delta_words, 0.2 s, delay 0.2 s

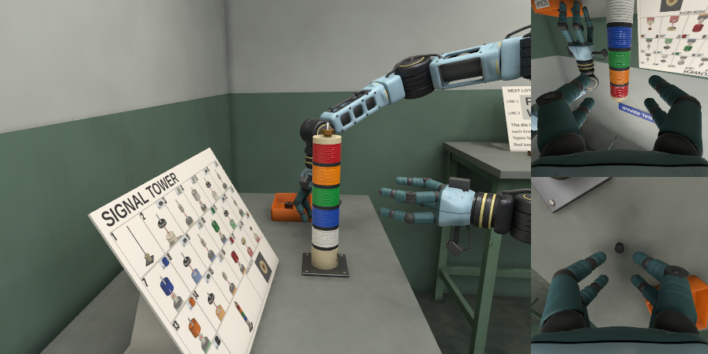R 127 349 915, 1 100 -1, -87 1 50, 34, tips 19 -25 131, 19 25 131, -19 25 131, -19 -25 131. L 241 219 677, -81 0 58, -58 0 -81, 76, tips 19 46 131, 19 -46 131, -19 -46 131, -19 46 131. Base. Camera 407, 0 25 97, 100 2 0

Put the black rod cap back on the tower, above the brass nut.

R down 19 ccw 1 tipleft 1 open 1i500500500m500499500r500500500 L right 0 tipaway 0 open 1t500501500i500500500m500500500r500500500 B500500500
